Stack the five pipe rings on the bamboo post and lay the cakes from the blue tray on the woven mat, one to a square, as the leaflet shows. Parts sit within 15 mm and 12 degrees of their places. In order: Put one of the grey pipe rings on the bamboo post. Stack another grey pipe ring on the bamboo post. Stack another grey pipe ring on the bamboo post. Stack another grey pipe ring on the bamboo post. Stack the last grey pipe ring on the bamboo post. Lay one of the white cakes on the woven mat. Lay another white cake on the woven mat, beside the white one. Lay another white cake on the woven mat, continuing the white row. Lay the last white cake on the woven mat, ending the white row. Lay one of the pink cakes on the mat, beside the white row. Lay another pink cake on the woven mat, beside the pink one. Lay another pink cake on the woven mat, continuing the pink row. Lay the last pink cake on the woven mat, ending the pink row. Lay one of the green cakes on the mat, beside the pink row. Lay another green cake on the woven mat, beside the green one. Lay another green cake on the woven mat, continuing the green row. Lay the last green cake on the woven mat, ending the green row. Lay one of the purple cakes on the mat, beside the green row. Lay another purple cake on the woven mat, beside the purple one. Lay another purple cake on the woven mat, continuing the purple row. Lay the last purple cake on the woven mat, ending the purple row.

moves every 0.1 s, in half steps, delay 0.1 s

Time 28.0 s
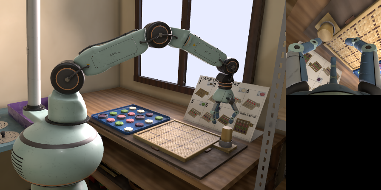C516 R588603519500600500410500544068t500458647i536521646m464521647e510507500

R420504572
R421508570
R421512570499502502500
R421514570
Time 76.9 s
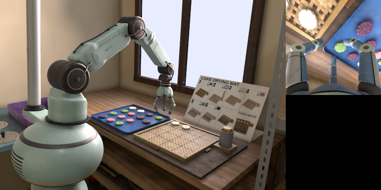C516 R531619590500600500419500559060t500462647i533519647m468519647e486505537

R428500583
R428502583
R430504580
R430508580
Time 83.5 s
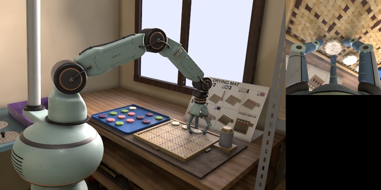C516 R573630543500600500419500559060t500462647i533519647m467519647e509517515

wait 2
Ri500500499
Ri499499500m501500500
R500498500i498499500
R500486500
R497472503m501499500
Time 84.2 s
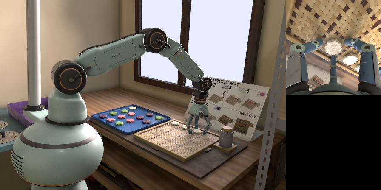C516 R573629543500600500419500559062t500462647i534520647m466520647e508516515

R480458522m501499500
R461452545
R442466565
R431486576
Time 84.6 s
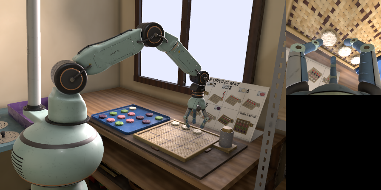C516 R567620550500600500419500559061t500462647i533519647m467519647e502508519

R426496583
R426498583
R427500581
R427500581
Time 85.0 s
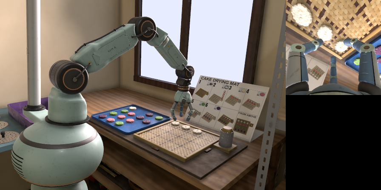C516 R551619568500600500419500559061t500462647i533519647m467519647e494505528

R426500583
R426500583
R426500583
R426500583
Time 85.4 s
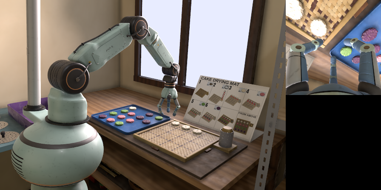C516 R535619586500600500419500559061t500462647i533519647m467519647e485505538

R426500583
R427500581
R426500583
R426500583
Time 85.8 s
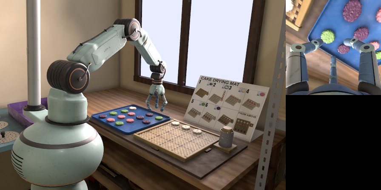C516 R518619604500600500420500559061t500462647i533519647m467519647e477508547

R426502583
R426502583
R426504583
R428506579
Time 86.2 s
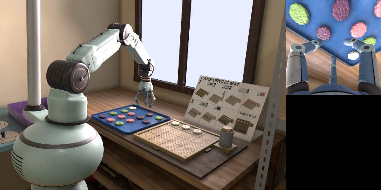C516 R504619621500600500419500559061t500462647i533519647m467519647e470514554

R432516574
R440524569
R457524550
R474518528
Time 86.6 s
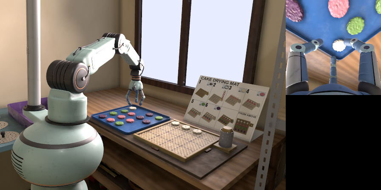C516 R488623639500600500420500559061t500462647i533519647m467519647e461529563

R489508513
R499504504
hold
hold
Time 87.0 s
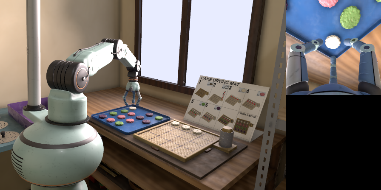C516 R486625641500600500420500559061t500462647i533519647m467519647e460531564

R502520501
R503540499
R503536499
R500522500
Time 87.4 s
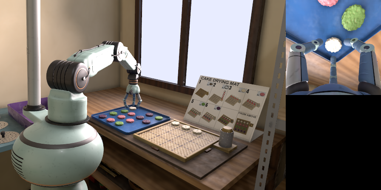C516 R486630641500600500420500559061t500462647i533519647m467519647e460534565

hold
hold
Rt500506500i495497500m505497500
Rt500512500i490494500m510494500
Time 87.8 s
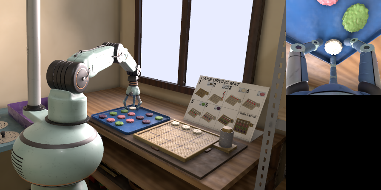C516 R486632641500600501420500559061t500462647i533519647m467519647e461536565

Rt500512500i490494500m510494500
Rt500512500i490494500m510494500
Rt500502499i497498499m503498499
R500502500t500505497i492495496m507496496
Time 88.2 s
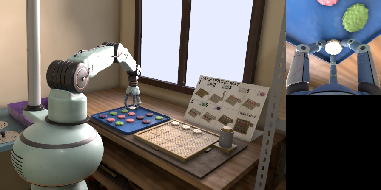C516 R486632641500600501420500559047t500470648i528517648m473516648e461536565

Rt500508495i488492494m511493494
Rt500509496
R502498501i489493496m511494496
R502484501i489494496
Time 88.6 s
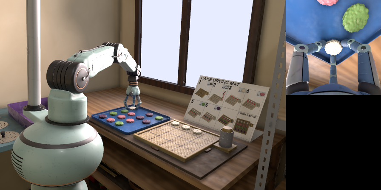C516 R486632641500600501420500559046t500470646i527515647m473515646e461536565

R500470500
R498456499
R500450500
R500468500
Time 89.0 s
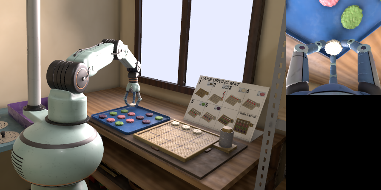C516 R486625641500600501420500559046t500470646i527516647m473515646e460532564

hold
hold
hold
R508498490498498499500
R520498476
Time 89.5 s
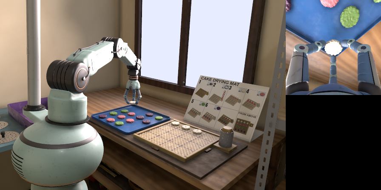C516 R486622641500600500419500559046t500470646i527516647m473515646e461529563

R538496457500498500500
R556494440502496501500
R565494427500494500500
R570496422500494500500
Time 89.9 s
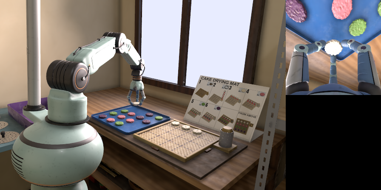C516 R494621632500600501418500557046t500470646i527516647m473515646e465521560

R570498420500492500500
R570498420498492499500
R570498422498490499500
R571500423500490500500
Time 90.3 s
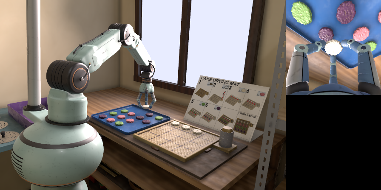C516 R509621615500600501415500553046t500470646i527516647m473515646e473512551

R572500421500490500500
R570500420498488499500
R570500422498488499500
R570500422500488500500
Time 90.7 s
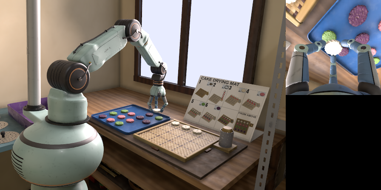C516 R527621595500600500410500544046t500470646i527516647m473515646e484507540

R572500421500488500500
R570500420498488499500
R570500420498488499500
R570500420500490500500
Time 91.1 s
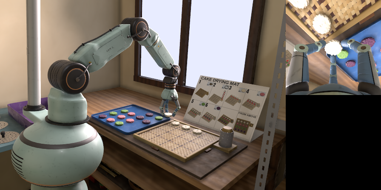C516 R541621580500600500407500537046t500470646i527516647m473515646e490506533

R572500421500490500500
R572500421500490500500
R570500420500490500500
R571500423499490497500
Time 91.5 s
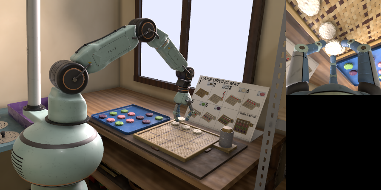C516 R558621560499600501404499528046t500470646i527516647m473515646e501508522

R572500421499492497500i489493496m511495497
R570502420500494500500
R570504420500494500500
R570510422500494500500
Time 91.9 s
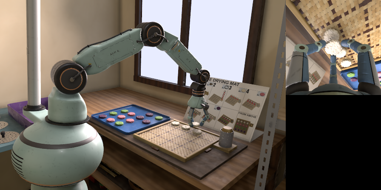C516 R572621545499600500403499523046t500470646i527516647m473515646e506511515

R557520438
R539532455499498497500
R520532478
R505526493
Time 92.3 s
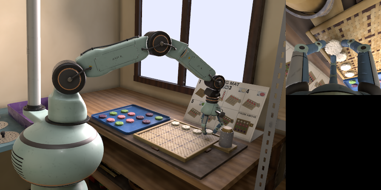C516 R585626530499600500402499519046t500470646i527515647m473515646e514522507

R500518500
R499510502t500506499i491495497m508496498
Rt500502499i497498499m503499499
Rt500499500i501500500m499500500
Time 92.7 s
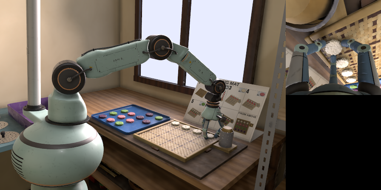C516 R585630530500600500402500519046t500470646i528515647m473516646e514523507

Rt500497500i503502500m497502500
Rt500495500i504503500m496503500
Rt500494500i505503500m495503500
Ri505503500
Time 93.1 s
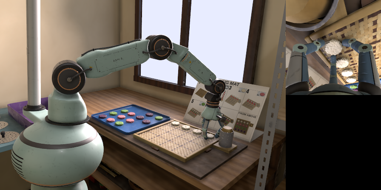C516 R585630530500600500402500519053t500465646i530517647m470517646e514523507

Ri504503500m498501500
hold
hold
hold
R500488500
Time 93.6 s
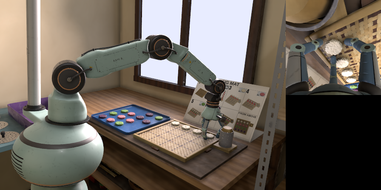C516 R585630530500600500402500519061t500462646i534520646m467519647e514523507

R497472501i499500500
R476458512500498500500i499499500
R448454527i498499500
R426464540500498500500
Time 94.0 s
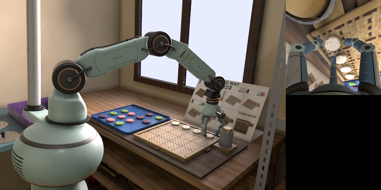C516 R582623532500600500402500519061t500462646i534520646m467519647e510514509

R412482549499496502500i499499500
R407494551499496502500
R407498549500496500500
R405498549500494500500
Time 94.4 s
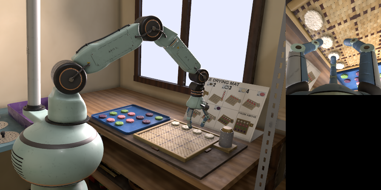C516 R562619542501600500401501516060t500462646i533519647m467519647e500501515

R404500552499494502500
R404500552501494503500
R405500551501494503500
R405498549499496502500
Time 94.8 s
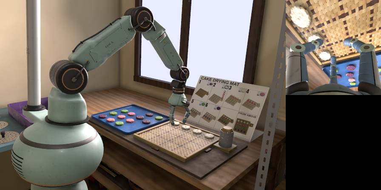C516 R541619554501600500401501512060t500462646i533519647m467519647e490494521

R407498551499496502500
R407500551500494500500
R405500551500494500500
R405500551501494503500
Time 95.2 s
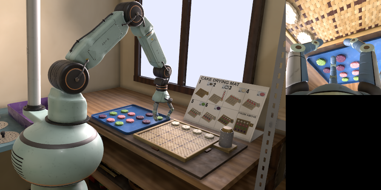C516 R523619563501600500400501508060t500462646i533519647m467519647e482490526

R407500551501494503500
R407504551
R407508549500496500500
R413516545
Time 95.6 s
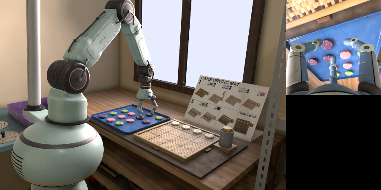C516 R500620576501600500400501504060t500462646i533519647m467519647e469488535

R422522540499498502500
R446522528501498503500
R469518518
R486510507
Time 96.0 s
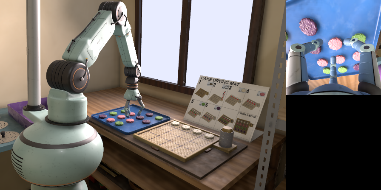C516 R485624584500600500400500502060t500462646i533519647m467519647e464490541

hold
R500500500
hold
R500504500
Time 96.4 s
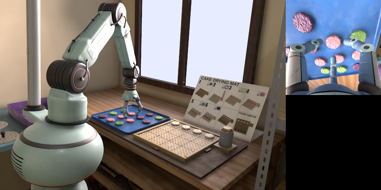C516 R484625585500600500400500502060t500462646i533519647m467519647e464490541

R501522498
R499538497
R500534500
R500520500
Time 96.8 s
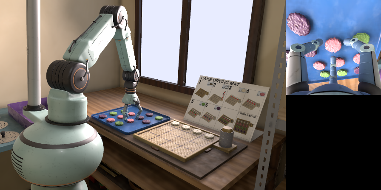C516 R484631584500600500400500502060t500462646i533519647m467519647e465494544

R500508500
hold
hold
Rt500506500i495497500m505497500
Rt500512500i490494500m510494500
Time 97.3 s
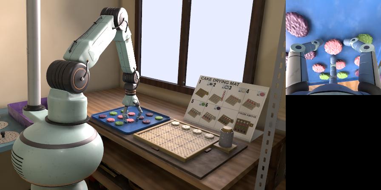C516 R484632584500600500400500502058t500463646i532519647m468519647e466495544

Ri490494500m510494500
Rt500512500i490494500m510494500
Rt500502498i496498498m503498498
Rt500505497i492495496m507496496
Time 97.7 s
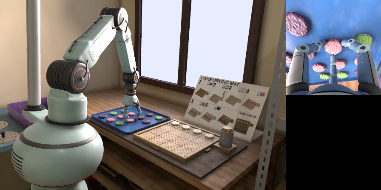C516 R484632584500600501400500502047t500470648i528516648m473516648e466495544

Rt500508496i488493494m512493494
hold
R500498500i489494496m511494496
R500486500t500509497
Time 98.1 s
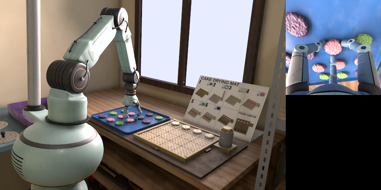C516 R484632584500600500400500502046t500469646i527516646m473515646e466495544

R500470500
R500456500
R498452499
R500468500
